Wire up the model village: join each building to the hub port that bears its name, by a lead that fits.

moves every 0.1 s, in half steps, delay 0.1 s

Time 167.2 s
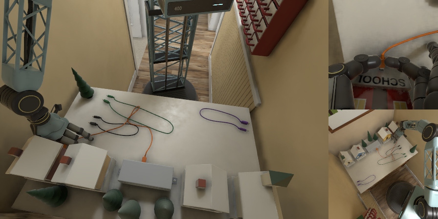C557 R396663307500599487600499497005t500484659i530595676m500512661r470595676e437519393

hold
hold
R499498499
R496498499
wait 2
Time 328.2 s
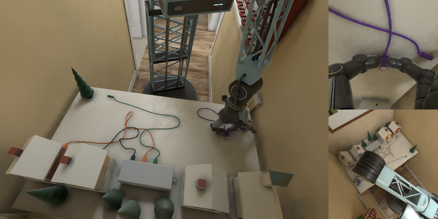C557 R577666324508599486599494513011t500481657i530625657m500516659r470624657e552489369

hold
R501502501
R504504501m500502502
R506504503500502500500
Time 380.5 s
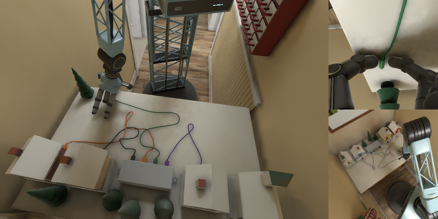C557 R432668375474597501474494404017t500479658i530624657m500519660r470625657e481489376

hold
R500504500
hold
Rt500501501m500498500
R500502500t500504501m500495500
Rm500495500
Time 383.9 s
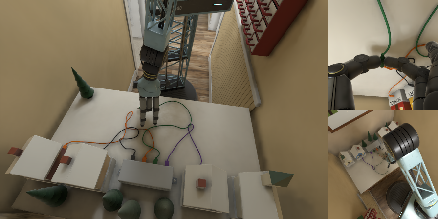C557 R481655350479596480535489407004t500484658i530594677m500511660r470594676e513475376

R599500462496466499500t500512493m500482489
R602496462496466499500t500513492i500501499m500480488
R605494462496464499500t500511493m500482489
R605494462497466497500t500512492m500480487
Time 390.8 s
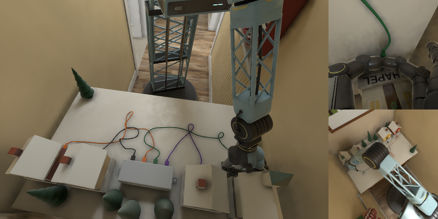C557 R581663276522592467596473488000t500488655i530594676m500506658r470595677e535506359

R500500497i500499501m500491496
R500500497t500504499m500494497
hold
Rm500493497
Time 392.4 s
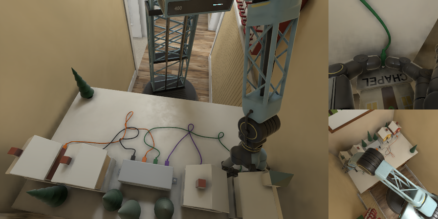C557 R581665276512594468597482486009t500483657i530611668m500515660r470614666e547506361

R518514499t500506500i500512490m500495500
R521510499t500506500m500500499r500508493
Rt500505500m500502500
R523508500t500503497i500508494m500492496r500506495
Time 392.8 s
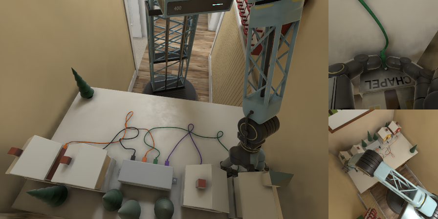C557 R580666276511594468598483486007t500485658i530614665m500515661r470617664e548506360

Rt500506495i500502498m500484492r500503497
Rt500510493i500496503m500478488r500499500
R520510500i500495503r500496503
R511510500i500493504r500492505
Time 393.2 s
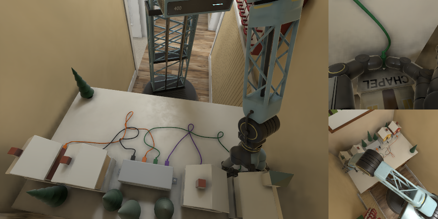C557 R582666276512594468597482486004t500486657i530609669m500514659r470612667e548506360

R508506500i500494503m500481489r500492504
Ri500494503r500496502
R503502500t500511493i500494503r500495503
Ri500494503r500494503
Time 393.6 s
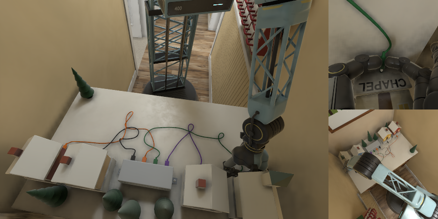C557 R583667276509594468598485486004t500486658i530601673m500513660r470602673e553507361

R501502499
R500500497
R499498496r500497501
R499496496500500500500
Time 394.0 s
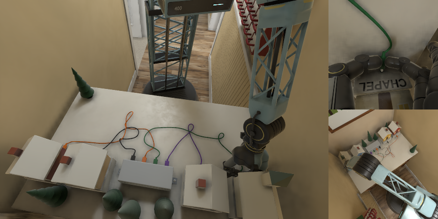C557 R583667276508594468598486485004t500486657i530597675m500513660r470596676e553507361

R500494497500500497500
R499492496499500496500
R499490496499500496500
R499490496499500496500
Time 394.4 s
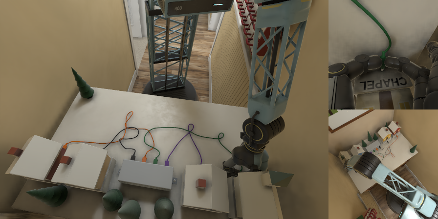C557 R582666276509594468598485485003t500486658i530596676m500512660r470594676e551507361

R500490494499500496500
R500488494497500494500
R500486494497500494500
R497488494499500496500
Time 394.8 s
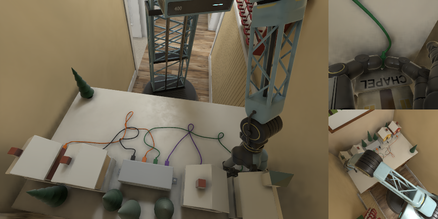C557 R582665276513594468597482485003t500485658i530595676m500512660r470594676e548506361

hold
hold
R500494494
hold
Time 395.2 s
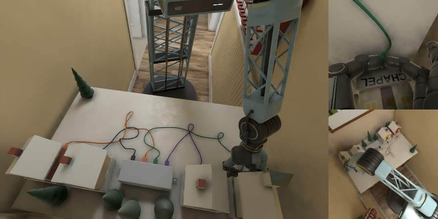C557 R582664276514594468597480485004t500485658i530595676m500512660r470594676e546505360

hold
hold
R499494493497498500500
hold
R500492492494498500500
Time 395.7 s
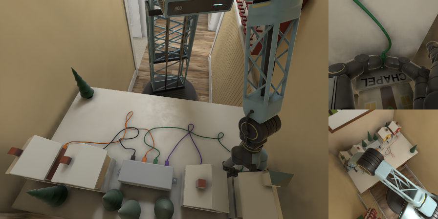C557 R582664276514593467597480486004t500485658i530595676m500512660r470594676e545505360

R500494492
R499496493
R499498493
hold
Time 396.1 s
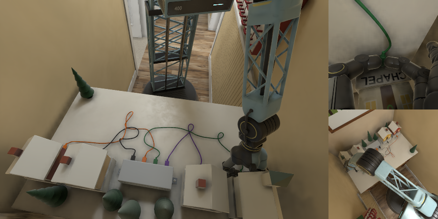C557 R582664275514593466597480487004t500485658i530595676m500512660r470594676e546505361

R499498490
Rt500513491m500483489
R499498490
R499498490
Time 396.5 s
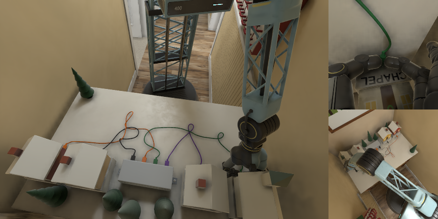C557 R582664275514593466597480487004t500485658i530595676m500512660r470594676e546505360

hold
hold
R500496489
hold
hold
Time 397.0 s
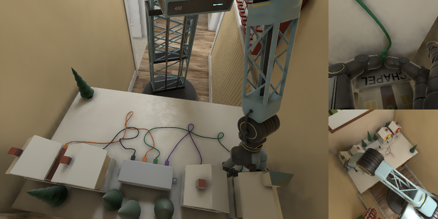C557 R582664275514593466597480487004t500485658i530595676m500512660r470594676e546505360

hold
R497498491
hold
R496498490
hold
R496496490
hold
R496496487
hold
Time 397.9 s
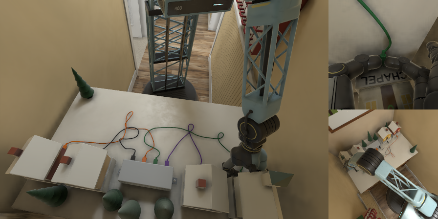C557 R582664275515593466597480487004t500485658i530595676m500512660r470594676e545506360

hold
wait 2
R497498494t500507496m500491495
R499498499t500500501m500499500
Rt500499500m500501500
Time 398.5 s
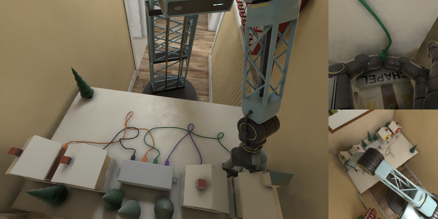C557 R582664274515593466597480487004t500485658i530595676m500513660r470594676e545506360

hold
R500502508503498494500t500498500m500501500
R503504517506496489500t500498500m500502500
R500504520507494485500t500496500m500504500
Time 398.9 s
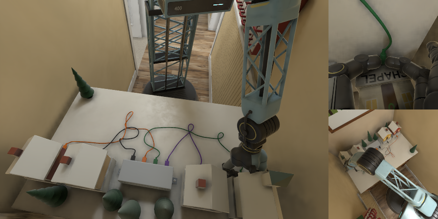C557 R582664274516593466597479487006t500484658i530595676m500514660r470594676e543506360

R503504520506494483500
R503502517506494483500i500508496m500502500r500509496
R503502514506496486500i500517491r500517491
R500502508t500500499i500517490r500520488
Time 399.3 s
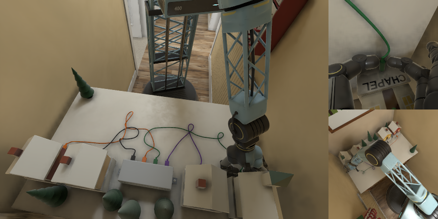C557 R583665278527592471595469490013t500481658i530597676m500517660r470596676e527508358

Ri500516489r500516489
Ri500513490r500514490
Rt500502500i500513489m500498500r500511492
Rt500505500i500511491m500495500
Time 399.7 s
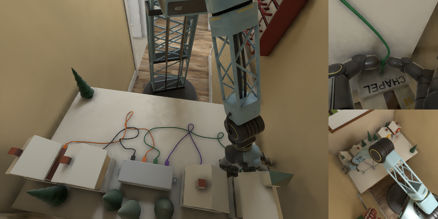C557 R582665280530591472594467490013t500481658i530614666m500517660r470617663e522510357

Rm500495500
Rt500504500m500494499
Rt500504500m500494499
Rm500494499
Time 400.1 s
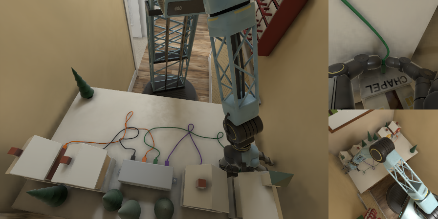C557 R582665280530591472594466490005t500485658i530618662m500513660r470621660e521510357

Rt500499500m500495500
Rt500501499m500497498
R508498500500498500500t500503498i500503498m500494496r500502498
Ri500501500r500500499
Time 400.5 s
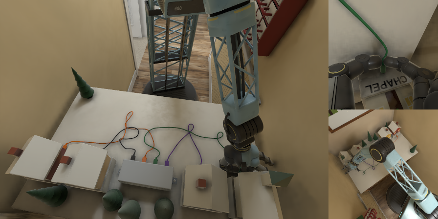C557 R582665280530591472594466490002t500486658i530617663m500511661r470621661e521510357

Ri500499501r500499500
Ri500499501
Ri500501499r500502498
Ri500501499
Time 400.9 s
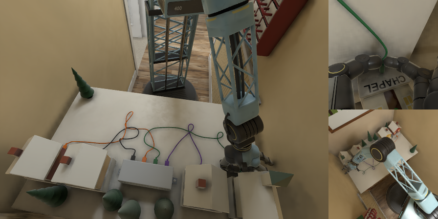C557 R582665280531591473593466491001t500486658i530614666m500510660r470615665e520510357

hold
R501502496501496496500i500499500r500505496
R500500489502492490500
R496500484502494487500i500501499
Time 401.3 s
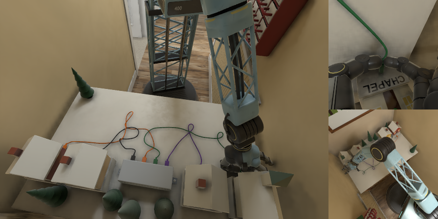C557 R583665280533591474593464492001t500486658i530612667m500510660r470613666e517512357

R496496482500498489500
R497496483499500493500
R499494484
R496494484
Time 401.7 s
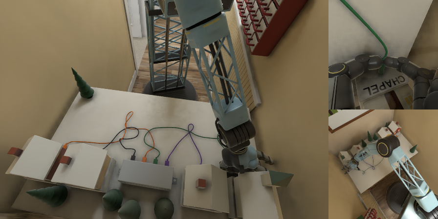C557 R583665279540589476591458494001t500486657i530613666m500510660r470615665e507518356

hold
R496496487
R500496489
R499496487
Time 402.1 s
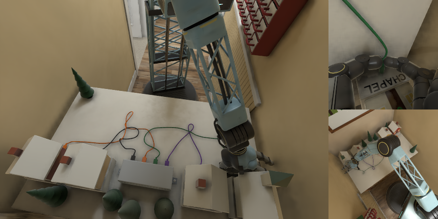C557 R582665279540588476590457494001t500486657i530613666m500510660r470615665e506518356

R497496486
hold
hold
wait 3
R499496493i500501499m500495497r500505496
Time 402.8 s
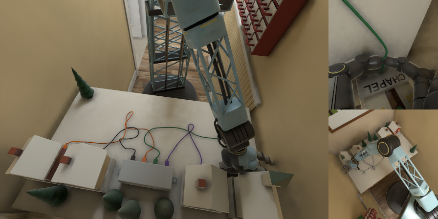C557 R582665279540588476590457494001t500486657i530613666m500510660r470615665e506518356

R500494500t500501500i500506496m500498499
R500494503t500498500i500509493m500502499r500509492
R499492504i500510493m500504499r500508493
R497484506t500498500r500505496
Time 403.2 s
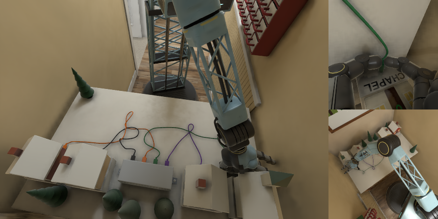C557 R582664279540588475590457494003t500485658i530620661m500512660r470619662e506517356

R493474507m500502500r500505496
R484460513t500498500m500502500
R479454518
R484466513
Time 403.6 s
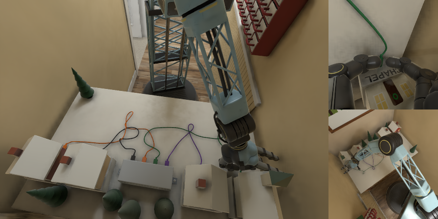C557 R580658281540588475590457494008t500484658i530624657m500515660r470624658e504512358

hold
R500502500
hold
R497494503t500498500m500502500
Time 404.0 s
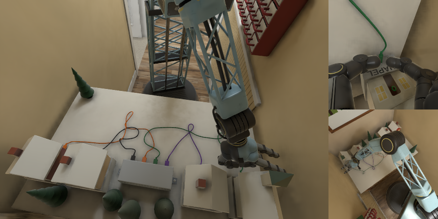C557 R579655282540588475590458494009t500483658i530624657m500515660r470623658e503508360

R487480513499504501500
R474462528499508504500
R461438552501514507500t500496500m500504500e508408540
R455424569506516509500t500498500m500502500
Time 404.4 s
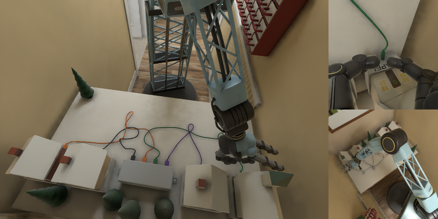C557 R575649286537589473591459491013t500481657i530624657m500517660r470623658e503502362

R441422574508520509500t500495500m500504500e508388562
R427430577510520510500t500498500m500501500
R406448572510518510500t500495500m500504500
R390462565508518509500t500498500m500501500
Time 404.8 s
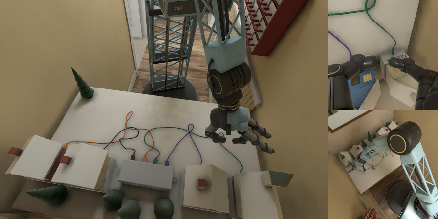C557 R562634301528592472591465476020t500478657i530624657m500520660r470623658e504479375

R381470558510516507500t500496500m500504500
R381470555508516506500t500499501m500501501
R383474558508516506500t500497501m500503500
R383478561508514506500t500499500m500501500
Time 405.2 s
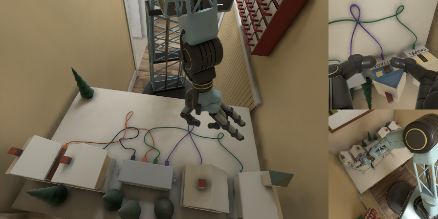C557 R537628313521594474589470464026t500474658i530624657m500524660r470623658e496467387

R382478559508514506500t500497500m500502500
R378476555508516506500t500499500m500501500
R376474557508516506500t500498500m500502500
R376474557508516506500
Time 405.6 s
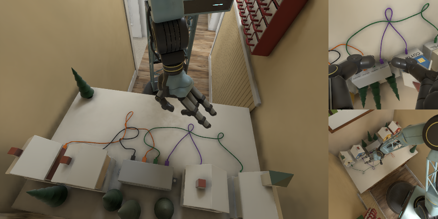C557 R513623326515596477585476453029t500473658i530624657m500525660r470623658e486459399

R375474558508516506500t500498500m500502500
R378472558510516504500m500501500
R381470558510516504500t500498501m500502500
R382472557510516504500m500501500
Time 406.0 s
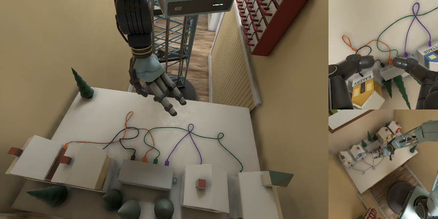C557 R487617338509598481580481442033t500471657i530624657m500527660r470623658e476453413

R383472558510514504500t500498500m500502500
R385472560510516504500m500501500
R383476561508516503500t500498500m500502500
R383480561508516503500m500501500
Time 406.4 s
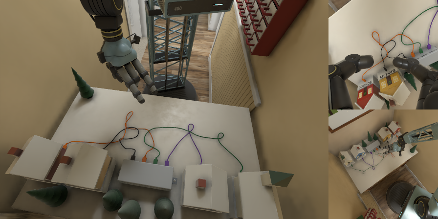C557 R462611350505599486573487433036t500469658i530624657m500529660r470623658e469450426

R381482558508516503500t500498500m500501500e470498546
R382482554508516503500
R381486552508516503500t500499500
R381494552510516502500
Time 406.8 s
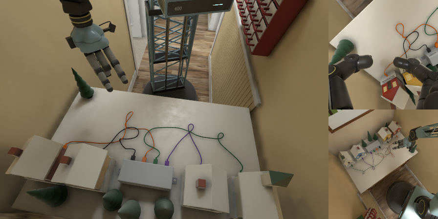C557 R438608362502600491565492425039t500468658i530624657m500530660r470623658e463449437

R376502551510514502500
R374508548508514503500
R385516543508512503500
R403520536507510501500
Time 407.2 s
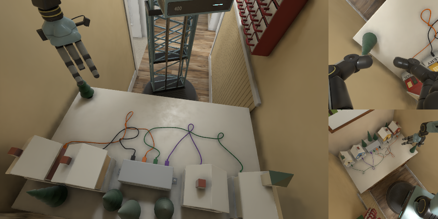C557 R415608372501600496558496419039t500468658i530624657m500530660r470623658e454453441

R440530522504506501500
R473536510
R497526500
Re496504499
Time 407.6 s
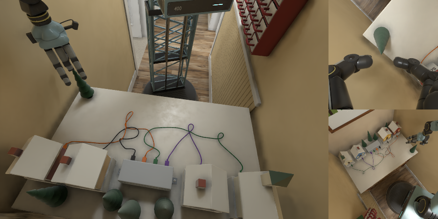C557 R401615377501600499554499416039t500468658i530624657m500530660r470623658e447459441

hold
hold
hold
hold
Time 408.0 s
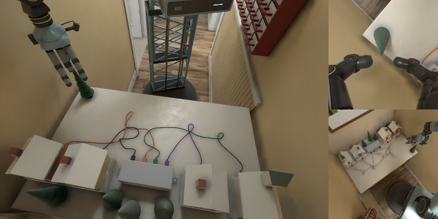C557 R401615377500600499554499416039t500468658i530624657m500530660r470623658e446460441

R501500499
hold
hold
hold
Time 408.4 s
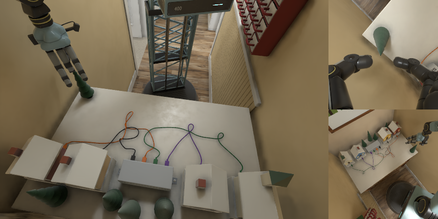C557 R401615376500600499554499416039t500468658i530624657m500530660r470623658e446460440

hold
R497514503
R494532506
R494552506500502500500
R494562503
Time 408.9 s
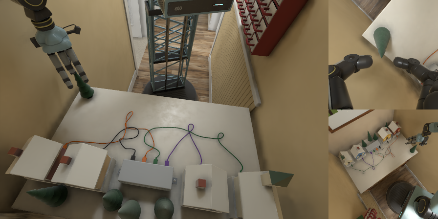C557 R400619377500600499554499416039t500468658i530624657m500530660r470623658e445461440

R497564503
R499558501t500501500
R499544501
R500530500
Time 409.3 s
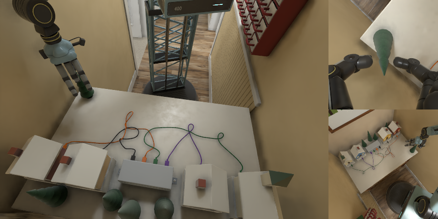C557 R400631378500600499553499415039t500468658i530624657m500530660r470623658e439469435

R500514500
hold
R500500500
Rt500502500m500498500
Rt500505500m500495500
Rm500495500
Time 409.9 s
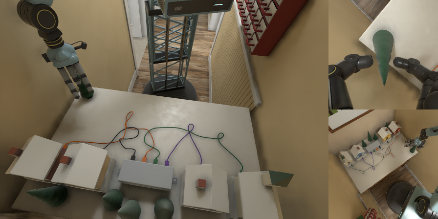C557 R400635377500600499553499415038t500469658i530624657m500530660r470623658e438471433

Rt500504500m500495500
Rt500503500m500495500
Rm500495500
Rt500503500m500495500
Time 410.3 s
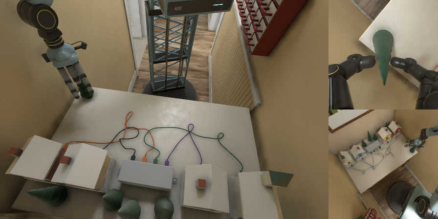C557 R400635377500600499553499415028t500473658i530624657m500524660r470623658e438471433

Rt500503500m500495500
Rt500504500m500495500
Rt500500499m500498499
Rt500502498i500498502m500495497r500499500
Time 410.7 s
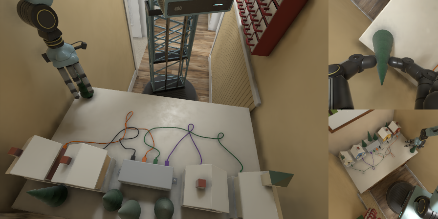C557 R400635377500600499553499415020t500476659i530624657m500519661r470623658e438471433

Rt500504497i500493506m500492495r500496504
Rm500491495r500492506
Rt500506498i500492506m500490496r500492506
Ri500492506m500491496r500492506
